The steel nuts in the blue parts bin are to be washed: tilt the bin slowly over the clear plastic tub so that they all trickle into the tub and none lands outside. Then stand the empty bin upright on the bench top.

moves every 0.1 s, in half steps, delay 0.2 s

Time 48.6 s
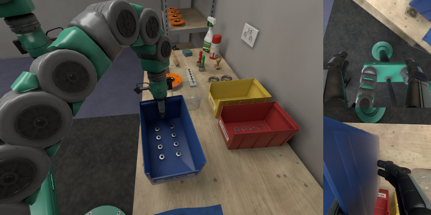C544 R494601346503598482486518597000t500493645i512507646m488507646e455530305 L418559346499600501553502415126t500575645i512426647m488426647e361491321

R501496503497502501500
R502494501500502500500
R502492501
R502490504500500500500
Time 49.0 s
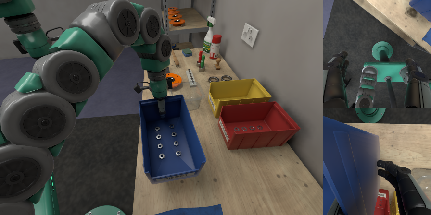C544 R494600346503598483487518598000t500493645i512507646m488507646e456530305 L418559346499600501553502415126t500575645i512426647m488426647e361491321

R504490505502502501500
R506486506503502499500
R506484506503502499500
R506484506504502500500
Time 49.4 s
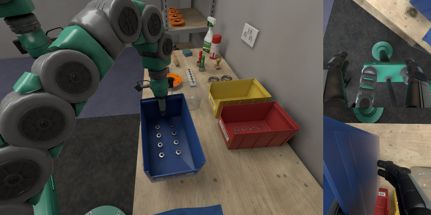C544 R495598347502599486488515598000t500493645i512507646m488507646e457529304 L418559346499600501553502415126t500575645i512426647m488426647e361491321

R507486507504502500500
R507486507504502500500
R506484506504502500500
R506484506504502500500
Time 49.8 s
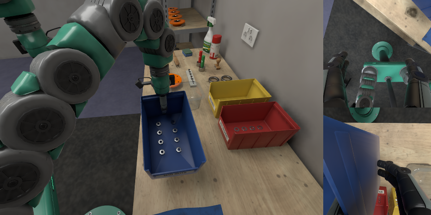C544 R496596348501599490489510599000t500493645i512507646m488507646e458528302 L418559346499600501553502415126t500575645i512426647m488426647e361491321

R506484506503502499500
R506486506503502499500
R506486506504502500500
R506486506504502500500
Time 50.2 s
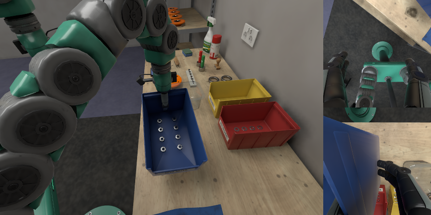C544 R497593350501600494490506599000t500493645i512507646m488507646e459527301 L418559346499600501553502415126t500575645i512426647m488426647e361491321

R506486506504502500500
R505484508503504499500
R507484507503504499500
R507484507504502500500
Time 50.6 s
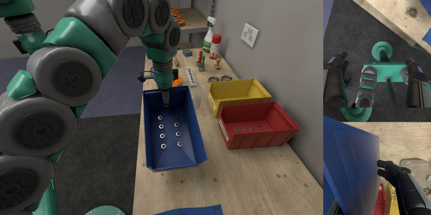C544 R498591351500600499492501600000t500493645i512507646m488507646e460526299 L419559346499600501553502415126t500575645i512426647m488426647e361491321

R506486506504502500500
R505486508504502500500
R505486508504504500500
R505486508504504500500
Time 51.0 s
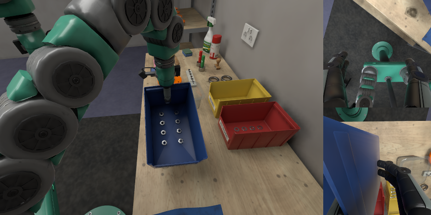C544 R500588353500600504494496600000t500493645i512507646m488507646e462525298 L418559346499600501553502415126t500575645i512426647m488426647e361491321

R503486507503502499500
R506486506503502499500
R507486507504502500500
R507486507504504500500
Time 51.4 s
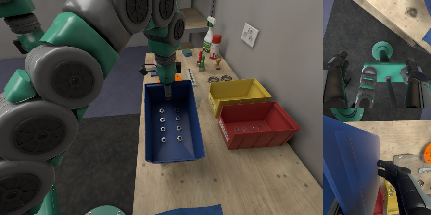C544 R501585355500600509496491600000t500493645i512507646m488507646e462525297 L418559346499600501553502415126t500575645i512426647m488426647e361491321

R506486506504504500500
R505486508504502500500
R505486508503502499500
R505488508503502499500
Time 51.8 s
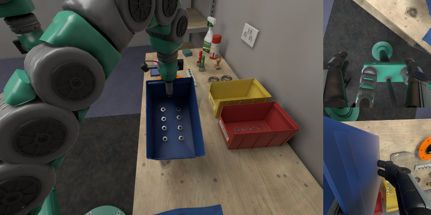C544 R502582357500599515498485599000t500493645i512507646m488507646e464524296 L419559346499600501553502415126t500575645i512426647m488426647e361491321

R505486508504502500500
R505486510506502499500
R505486510506502499500
R506488509504502500500
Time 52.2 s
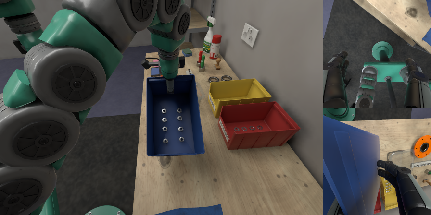C544 R503580359500598519500481598000t500493645i512507646m488507646e464524295 L419559346499600501553502415126t500575645i512426647m488426647e361491321

R507488507504502500500
R506488509503502499500
R506486509504502498500
R506488509504502500500
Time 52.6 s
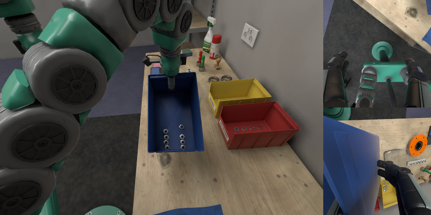C544 R504578361500597524501476597000t500493645i512507646m488507646e465523294 L419559346499600501553502415126t500575645i512426647m488426647e361491321

R506486509504502500500
R505490510503502499500
R503488509504502498500
R503488509504502500500
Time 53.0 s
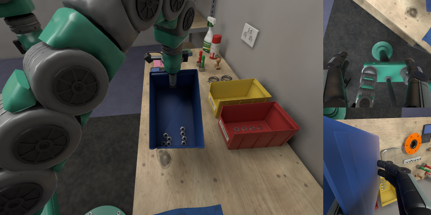C544 R506576363501596528503472596000t500493645i512507646m488507646e466523293 L418559346499600501553502415126t500575645i512426647m488426647e361491321

R503488509504502500500
R505490510504502500500
R505486508504502498500
R506486509504502498500
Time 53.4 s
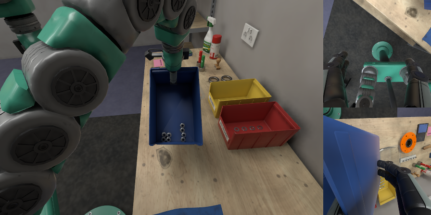C544 R507574365501594534504466594000t500492645i512507646m488507646e466523292 L419559346499600501553502415126t500575645i512426647m488426647e361491321

R505486508504502500500
R505490508504502500500
R503490507
R502492508500500500500
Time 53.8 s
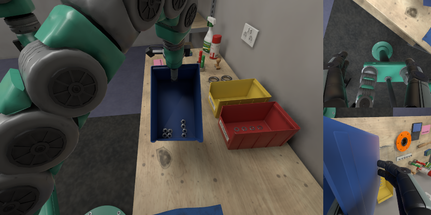C544 R508572367502593538505462592000t500492645i512507646m488506646e466522291 L419559346499600501553502415126t500575645i512426647m488426647e361491321

R503494507500502500500
R502496504502502501500
R501496503500500500500
hold
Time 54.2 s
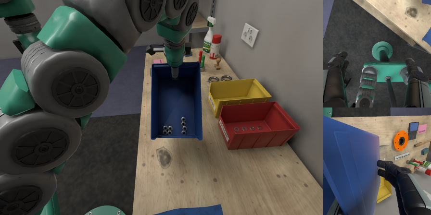C544 R508570369502592540506460591000t500492645i512507646m488507646e466522292 L418559346499600501553502415126t500575645i512426647m488426647e361491321

hold
R501496498
hold
hold
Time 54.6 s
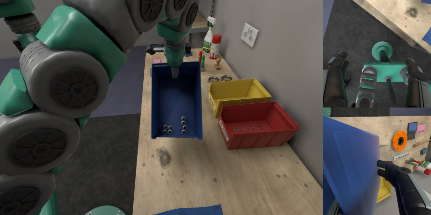C544 R508570369503592540506460591000t500492645i512507646m488506646e467522292 L418559346499600501553502415126t500575645i512426647m488426647e361491321

hold
R501496503500502500500
R501494506
R503492507503502499500
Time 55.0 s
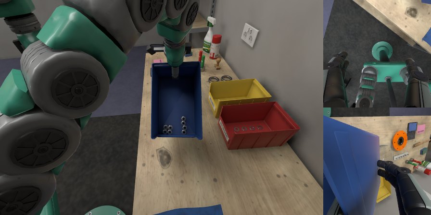C544 R509570369503591541506459591000t500492645i512507646m488506646e466522292 L419559346499600501553502415126t500575645i512426647m488426647e361491321

R506490509503502499500
R507488512504502500500
R507488514506502499500
R505486515506502499500
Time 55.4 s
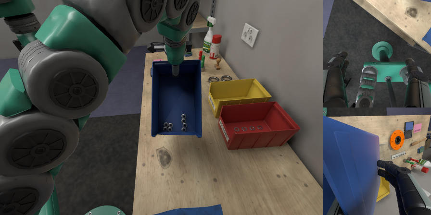C544 R510568371503589545508455589000t500492645i512507646m488506646e467523292 L418559346499600501553502415126t500575645i512426647m488426647e361491321

R505486515506502499500
R506490516507502500500
R506488513508502498500
R506488513507502500500
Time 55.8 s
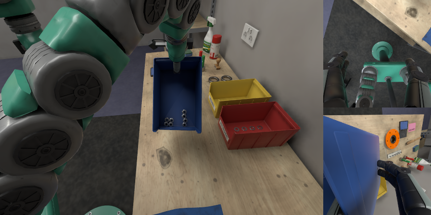C544 R511566375505586550509450586000t500492645i512506646m488506646e467523291 L418559346499600501553502415126t500575645i512426647m488426647e361491321

R507486514506502499500
R508488517506502499500
R505488518508502498500
R506490516508502498500
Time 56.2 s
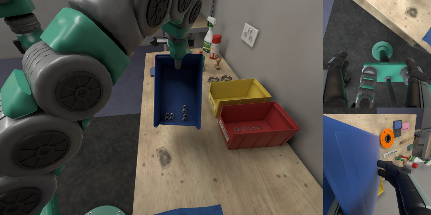C544 R513563379506583555509444583000t500492645i512506646m488506646e468523292 L418559346499600501553502415126t500575645i512426647m488426647e361491321

R505490515507502500500t500531479m500477488
R506490516507502500500
R508490517507502497500
R508490517507502497500
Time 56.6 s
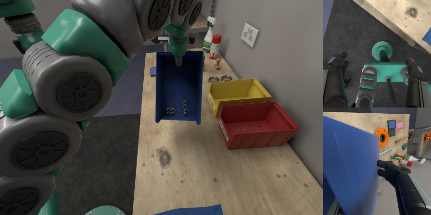C544 R514562382507580560510439579000t500492645i512506646m488506646e468523291 L418559346499600501553502415126t500575645i512426647m488426647e361491321

R505490518507502500500
R505492518507502500500
R505492518508502498500
R506492516508502498500
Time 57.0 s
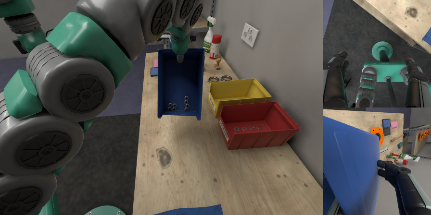C544 R515560386509576565511435575000t500492645i512507646m488506646e468524292 L418559346499600501553502415126t500575645i512426647m488426647e361491321

R507490514507502497500
R508490517506502499500
R507490519508502498500
R507492519508502498500
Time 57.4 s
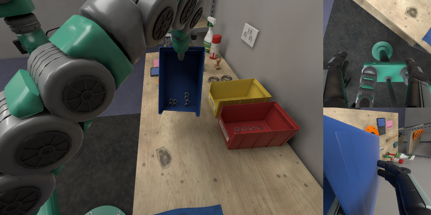C544 R517558390510571570511430570000t500492645i512506646m488506646e468525293 L419559346499600501553502415126t500575645i512426647m488426647e361491321

R505492518508502498500
R507496519507500500500
R507494519508500498500
R507494519508500498500
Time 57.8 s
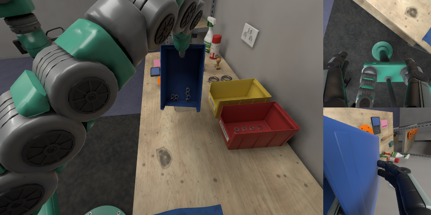C544 R518557394511567574511425566000t500492645i512506646m488506646e468526293 L418559346499600501553502415126t500575645i512426647m488426647e361491321

R506494520508500498500
R506498520507500500500
R507496519507500500500
R508494517508502498500
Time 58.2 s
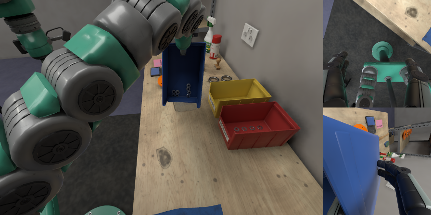C544 R519556398512562578510421561000t500492645i512506646m488506646e470528295 L418559346499600501553502415126t500575645i512426647m488426647e361491321

R507494519508502498500
R506494520508500498500
R507496519507500497500
R505496518508500498500
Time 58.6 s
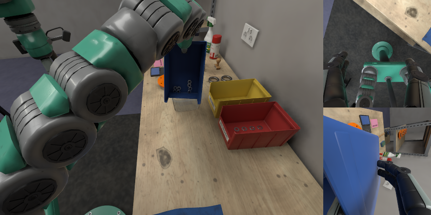C544 R521555402513556582510417556000t500492645i512506646m488506646e471530297 L418559346499600501553502415126t500575645i512426647m488426647e361491321

R505496518508500498500
R506496516508500498500
R506496516508500498500
R506498516508500498500
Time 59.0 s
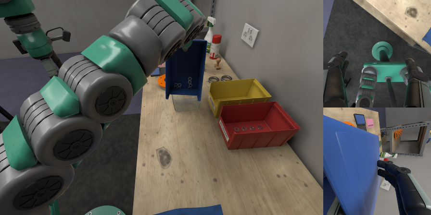C544 R523554407513550585508414550000t500492645i512506646m488506646e471532298 L418559346499600501553502415126t500575645i512426647m488426647e361491321

R508500517508500498500
R508498517508500498500
R506498516508500498500
R503500514506500499500
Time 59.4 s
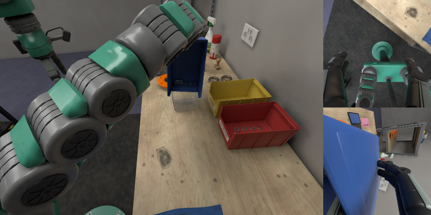C544 R524554410514545588507411545000t500492645i512506646m488506646e472535300 L418559346499600501553502415126t500575645i512426647m488426647e361491321

R502502511506502499500
hold
R500500504503500499500
R501496503503500499500t500531478i500478488
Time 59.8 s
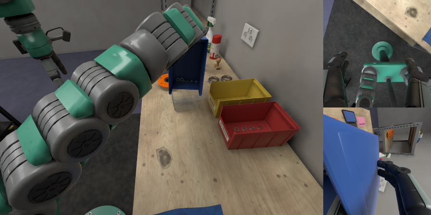C544 R525555412515541590507409541000t500492645i512506646m488506646e472536301 L419559346499600501553502415126t500575645i512426647m488426647e361491321

R501496503503500499500
hold
hold
R501498498
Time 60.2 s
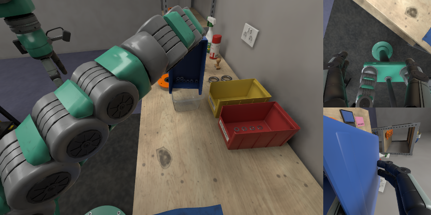C544 R525554413515540591507408539000t500492645i512506646m488506646e472537301 L418559346499600501553502415126t500575645i512426647m488426647e361491321

hold
R501498498502500501500
R503498499
R504498498501500503500
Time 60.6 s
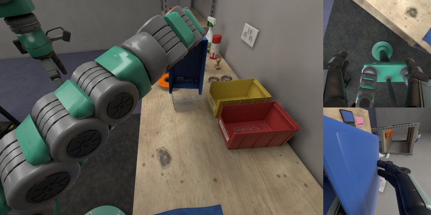C544 R525554413514539591507408538000t500492645i512506646m488506646e472537300 L418559346499600501553502415126t500575645i512426647m488426647e361491321

R506498499502500504500
R507498497
R508498498503500502500
R508498498505500503500
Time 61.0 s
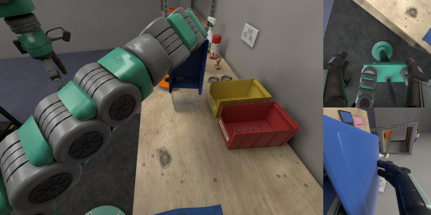C544 R526554413514538591509408537000t500492645i512506646m488506646e474538300 L418559346499600501553502415126t500575645i512426647m488426647e361491321

R510500499506500506500
R509500501506502506500
R510500499506502506500
R511498498506500506500
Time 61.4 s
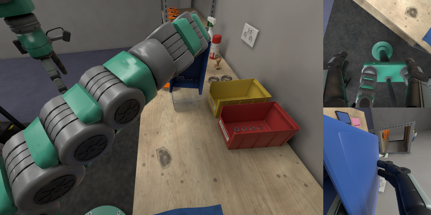C544 R528554413513535593512407534000t500492645i512506646m488506646e475539300 L419559346499600501553502415126t500575645i512426647m488426647e361491321

R512498496506500506500
R511498498506500506500
R508498498506500506500
R510498499506502506500
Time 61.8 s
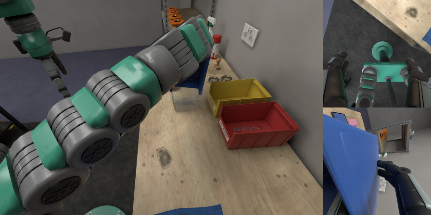C544 R530554412512531594516406529000t500492645i512506646m488506646e477541300 L419559346499600501553502415126t500575645i512426647m488426647e361491321

R510498499506502506500
R511500498506500506500
R511500498506500506500
R510500499506500506500
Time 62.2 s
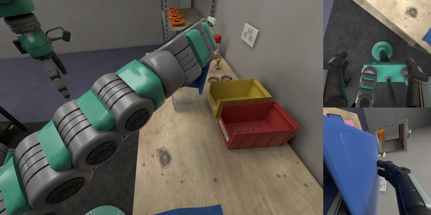C544 R532554412511528595520405526000t500492645i512506646m488506646e479544300 L418559346499600501553502415126t500575645i512426647m488426647e361491321

R510500499506502506500
R510502499506502506500
R508500498506500506500
R510500499506500506500
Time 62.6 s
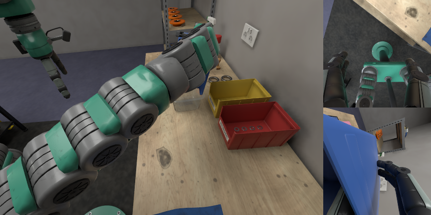C544 R535554412511524596524405521000t500492645i512506645m488507646e481546300 L418559346499600501553502415126t500575645i512426647m488426647e361491321

R513500499506500506500
R510500499506500506500
R510498499506502506500
R510498499506502506500
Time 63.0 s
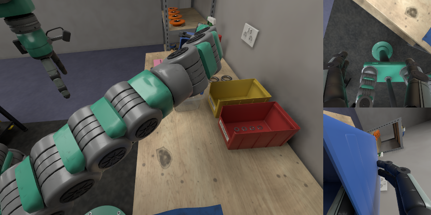C544 R537554412510521597528406517000t500493645i512505645m488507646e483549300 L418559346499600501553502415126t500575645i512426647m488426647e361491321

R510498499507500507500i500479489m500476486
R511498498507500507500
R509498497506500506500
R508496498507500504500
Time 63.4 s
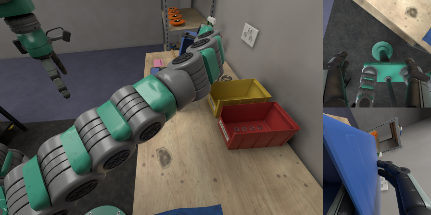C544 R539555412510517598532406514000t500493644i512505646m488507646e484552300 L419559346499600501553502415126t500575645i512426647m488426647e361491321

R506498502505500503500
R504498500504502505500
R504500500
R503500499502500504500
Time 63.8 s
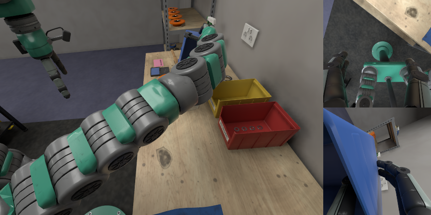C544 R541554412510514598535407510000t500493644i512505646m488507646e485554301 L418559346499600501553502415126t500575645i512426647m488426647e361491321

R503500499
R503500499
hold
hold
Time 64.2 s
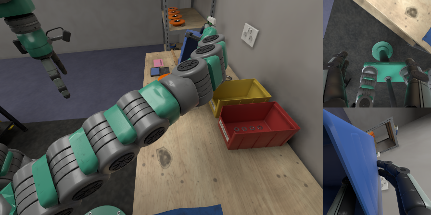C544 R541554412510513599536407509000t500493644i512505646m488507646e485555301 L418559346499600501553502415126t500575645i512426647m488426647e361491321

hold
R498498499502500501500
hold
R500498500502500504500
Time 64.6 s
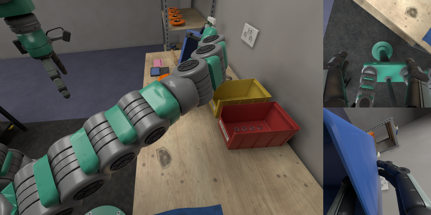C544 R541554412510513599536407509000t500493644i512505646m488508646e485555301 L418559346499600501553502415126t500575645i512426647m488426647e361491321

R501500498502502504500i500480489m500474485
R501500498503502502500
R499498497505502503500
R500498496505502503500
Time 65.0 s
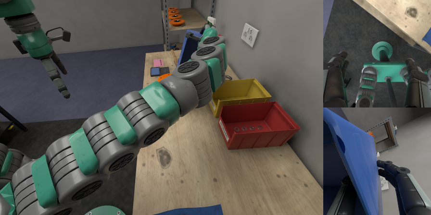C544 R541555412510511599537408506000t500493644i512505646m488508646e485555300 L419559346499600501553502415126t500575645i512426647m488426647e361491321

R500498496507502504500
R502496497507502504500
R501498498507502504500
R501498498505502503500
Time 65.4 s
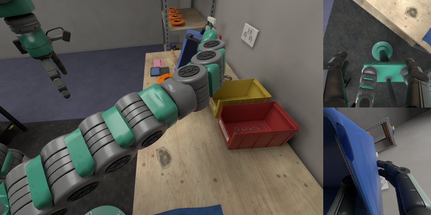C544 R541554411511507599540408502000t500493644i512505646m488508646e484556300 L419559346499600501553502415126t500575645i512426647m488426647e361491321

R502500497506502506500
R499500497506502506500
R499502497507502504500
R498502499507502504500
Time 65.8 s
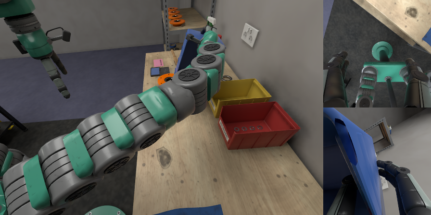C544 R542554410512504599542409498000t500493644i512505646m488508646e483557299 L418559346499600501553502415126t500575645i512426647m488426647e361491321

R501502498507502504500
R499498497507500504500
R499500497504500505500
R502500497506502506500
